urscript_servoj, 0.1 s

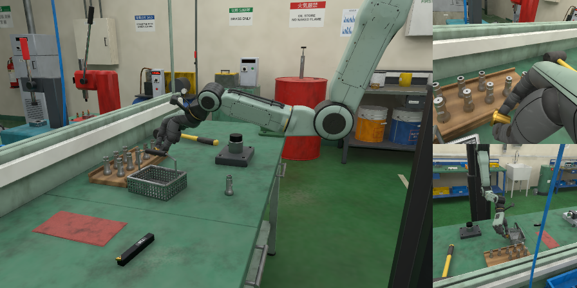R joints -3 10 95 -18 -59 64, 711 13 912, 40 29 -87, 66 -75 6, 6, tips 19 38 148, 21 73 150, 8 53 76, -13 51 68. Torso joints 723. Camera 256 888 1235, 27 -91 -30, -96 -28 0
servoj([-0.0602, 0.1722, 1.6612, -0.3109, -1.0383, 1.1143])
rq_move(241)
set_thumb([0.019, 0.038, 0.148])
set_index([0.021, 0.073, 0.150])
set_middle([0.008, 0.053, 0.076])
set_ring([-0.013, 0.051, 0.068])
set_torso([0.723])

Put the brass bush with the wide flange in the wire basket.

servoj([-0.0081, 0.0995, 1.7303, -0.1059, -0.8989, 0.8381])
rq_move(255)
set_thumb([0.020, 0.048, 0.145])
set_index([0.022, 0.064, 0.147])
